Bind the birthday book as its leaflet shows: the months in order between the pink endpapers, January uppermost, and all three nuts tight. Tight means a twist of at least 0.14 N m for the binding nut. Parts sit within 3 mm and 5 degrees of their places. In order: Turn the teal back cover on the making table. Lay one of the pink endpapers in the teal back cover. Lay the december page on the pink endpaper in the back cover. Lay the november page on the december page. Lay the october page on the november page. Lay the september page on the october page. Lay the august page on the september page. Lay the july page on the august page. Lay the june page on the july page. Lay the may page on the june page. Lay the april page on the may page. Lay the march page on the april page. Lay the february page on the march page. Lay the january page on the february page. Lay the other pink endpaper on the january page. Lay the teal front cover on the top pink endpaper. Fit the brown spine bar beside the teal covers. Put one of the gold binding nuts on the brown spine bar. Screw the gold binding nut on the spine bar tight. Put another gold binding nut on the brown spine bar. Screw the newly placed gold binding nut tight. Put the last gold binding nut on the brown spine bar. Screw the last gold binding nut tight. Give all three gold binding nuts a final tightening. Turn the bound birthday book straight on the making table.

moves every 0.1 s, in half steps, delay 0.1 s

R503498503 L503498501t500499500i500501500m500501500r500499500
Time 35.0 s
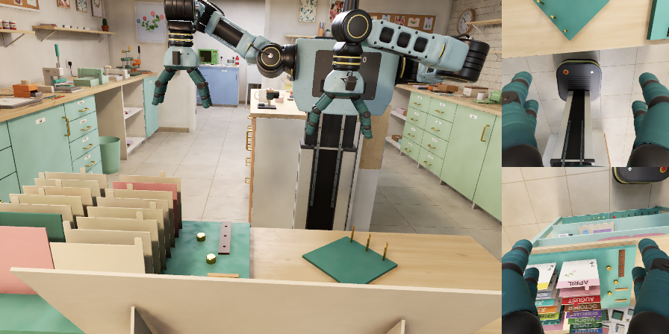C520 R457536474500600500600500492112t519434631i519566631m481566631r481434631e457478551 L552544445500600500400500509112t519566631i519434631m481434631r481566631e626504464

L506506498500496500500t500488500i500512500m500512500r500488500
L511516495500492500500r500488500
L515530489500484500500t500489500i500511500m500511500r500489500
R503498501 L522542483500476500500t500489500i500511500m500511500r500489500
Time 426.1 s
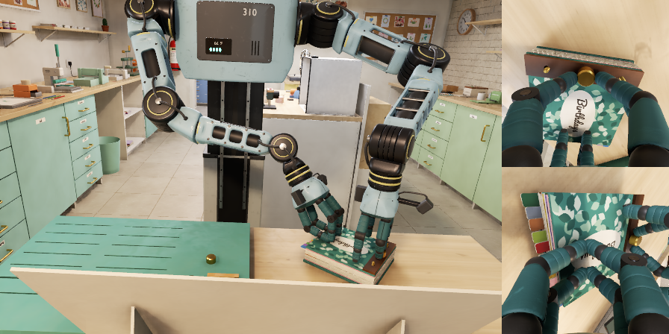C520 R550598420551577462562436454000t518497629i519506631m481506632r481497630e449540460 L568596406499600500445499417017t519518633i519484632m481444631r481556631e603508465

L514498510500604500500t500497498i500507497
L513498508500604500500t500494497
L514498506500604500500t500492496i500506497
L516498503500604500500t500491496i500505497
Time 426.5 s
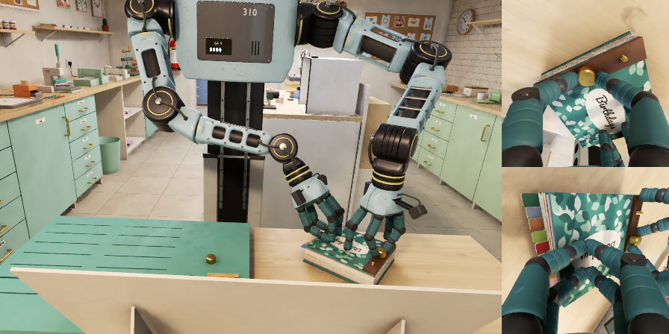C520 R550598420551577462562436454000t518497629i519506631m481506632r481497630e449540460 L570596407499600501408499462016t519517631i519485631m481444631r481556631e605507467

L517498501500604500500t500491497i500505498
L516498499500604500500t500491498i500506498
L518498497500602500500
L517498493500602500500
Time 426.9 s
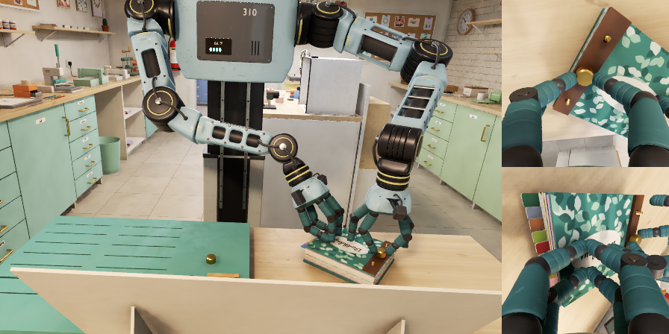C520 R550598420551577462562436454000t518497629i519506631m481506632r481497630e449540460 L573596408499600501402499521015t519514630i519483631m481444631r481556631e605506467

L516498491498602501500
L515498489497604499500e500490492
L513498488497604499500
L510498484500604500500
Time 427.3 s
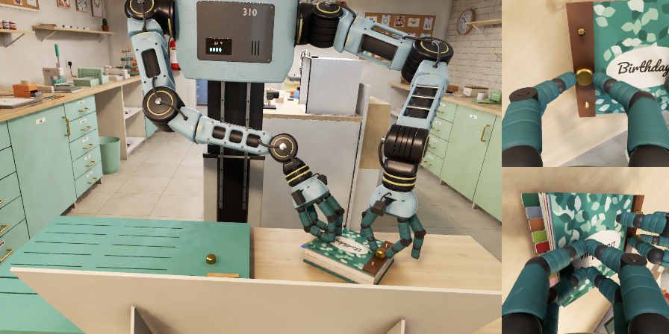C520 R550599420551577462562436454000t518497629i519506631m481506632r481497630e449540460 L576596407500600501431499572015t519514631i519483631m481444631r481556631e605505467

Rr500531477 L507498483500604500500
R496510501 L505498482500602500500
L501498483500594500500
L498498486500582500500
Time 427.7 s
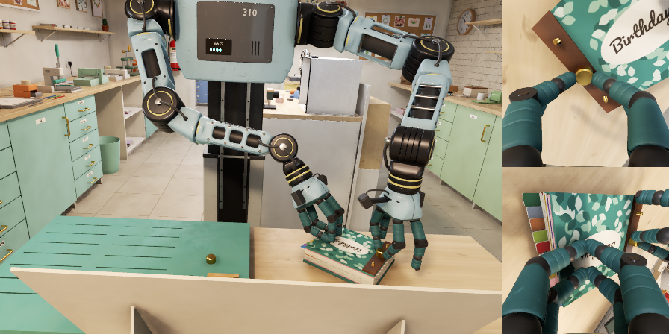C520 R550599420551577462562436454000t518497629i519506631m481507632r481498630e449540460 L577596404500600501483499598015t519514631i519483631m481444631r481556631e605504465

L496498489500566500500
L496498493500552500500
L497498497500532500500
hold
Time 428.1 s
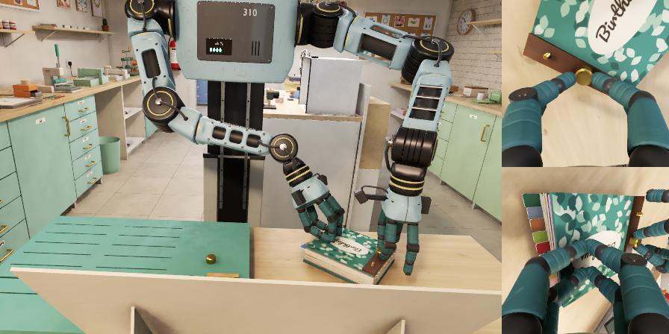C520 R551599420551577462562436454000t518497629i519506631m481507632r481498630e449540460 L577596402501600501520499598015t519513631i519482631m481444631r481556631e604505463

hold
L496498501
hold
L498498501
hold
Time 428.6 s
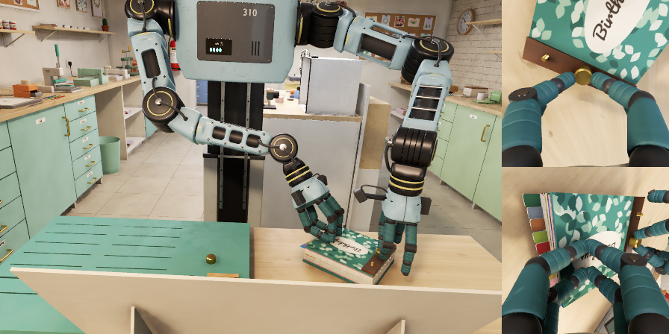C520 R550599420551577462562436454000t518497629i519506632m481507632r481498630e449540460 L577596402501600501524499597015t519513631i519482631m481444631r481556631e604505463

hold
hold
hold
hold
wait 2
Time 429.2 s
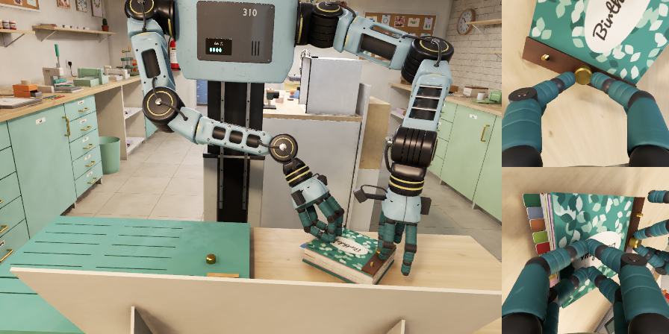C520 R550599420551577462562436454000t518497629i519506632m481507632r481498630e449540460 L577596402501600501524499597014t519513630i519482631m481444631r481556631e604505463

hold
hold
hold
hold
Lt500503500i500499500
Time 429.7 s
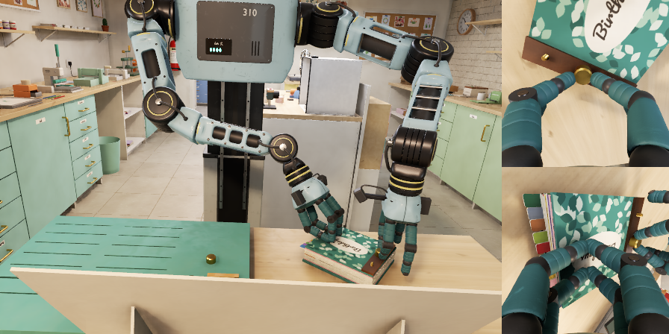C520 R550599420551577462562436454000t518497629i519506632m481507632r481498629e449540460 L577596402501600501524499597014t519513630i519482631m481444631r481556631e604505463

Lt500513500i500492500
Lt500511499
Lt500511499i500493499
Lt500502500i500499500
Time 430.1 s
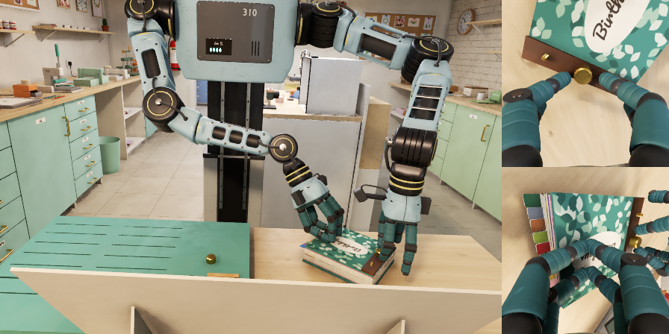C520 R550599420551577462562436454000t518498629i519506632m481507632r481498629e449540460 L577596402501600501524499597031t519523630i519476631m481444631r481556631e604505463

Lt500499501i500502500
Lt500497501i500503500
hold
hold
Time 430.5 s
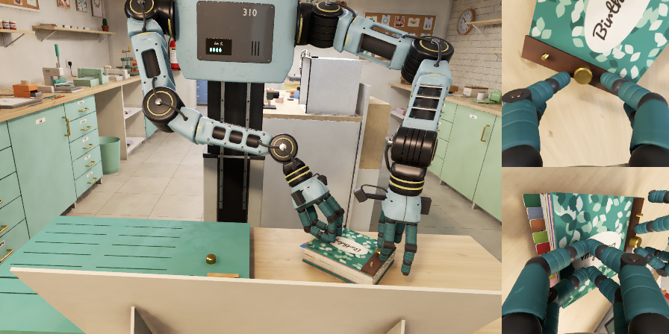C520 R550599420551577462562436454000t518498628i519506632m481507632r481499629e449540460 L577596402501600501524499597031t519523631i519476631m481444631r481556631e604505463

hold
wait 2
L499498503498484501500
L500498506500466500500
L499500509500442500500
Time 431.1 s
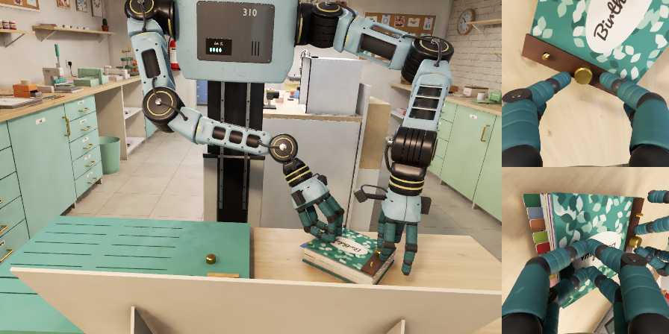C520 R550599420551577462562436454000t518498628i519506632m481507632r481499629e449540460 L577596402501600501522499597030t519523631i519477631m481444631r481556631e604505463

L497500511500422500500
L494500514499402498500
L491498518500386500500
L489496518500374500500
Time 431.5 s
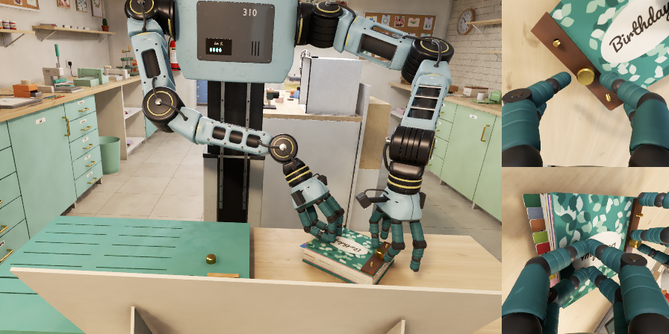C520 R550599420551577462562436454000t518498628i519506632m481507632r481499629e449540460 L577596403501600501483500598030t519523631i519477631m481444631r481556631e604505465

L485496519500370500500e504498507
L483498518500368500500
L479500515500370500500
L480500510500368500500
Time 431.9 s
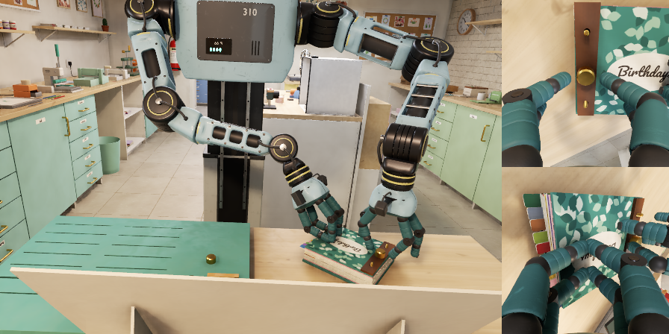C520 R550599420551577462562436454000t518498628i519506632m481507632r481499629e449540460 L574595406500600501416500554030t519523631i519477631m481444631r481556631e605505466

L478500505500370500500
L479498500500368500500
L478498496500370500500
L479498492500368500500
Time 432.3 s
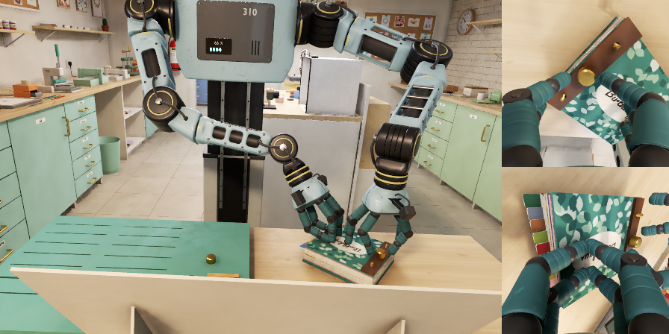C520 R550599420551577462562436454000t518498628i519506632m481507632r481499629e449540460 L571596407499600501402500482030t519523631i519477631m481444631r481556631e605506467

L480500489500368500500
L483500486500368500500e488508487
L485500484500370500500
L488500481500370500500
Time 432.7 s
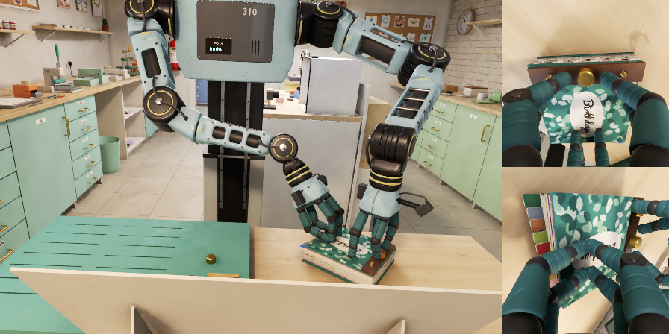C520 R550599420551577462562436454000t518498628i519506632m481507632r481499629e449540460 L568596405499600500441500420030t519523631i519477631m481444631r481556631e603508465

L490500480500370500500
L496502480500368500500
L500500479500368500500
L504500480500368500500
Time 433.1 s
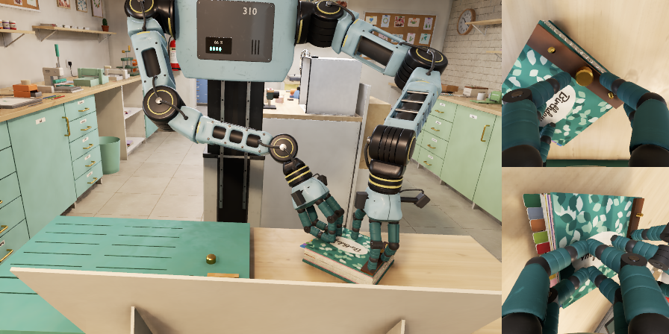C520 R550599420551577462562436454000t518498628i519506632m481507632r481499629e450540460 L567596401499600500512500401030t519523631i519477631m481444631r481556631e601510463

L507498481500370500500
L512498486499370498500
L515498487499370498500
L518500490500368500500
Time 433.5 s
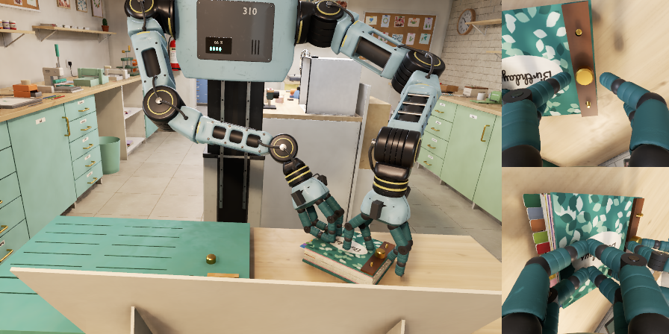C520 R550599420551577462562436454000t518498628i519506632m481507632r481499629e449540460 L568596398499600499570500428030t519523631i519477631m481444631r481556631e600512463

L521500493500368500500e500502500
L522500497500368500500
L521498502500372500500
L516498505500382500500
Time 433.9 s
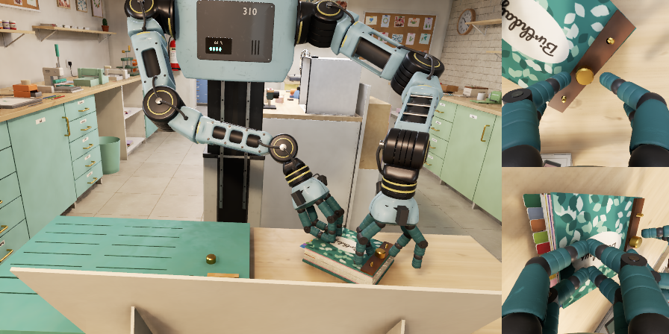C520 R550599420551577462562436454000t518498628i519507632m481507633r481499629e449540460 L572596397500600499600500496030t519523631i519477631m481444631r481556631e599513463

L513498508500396500500
L509500510500416500500
L506500506500434500500
L504500505500460500500
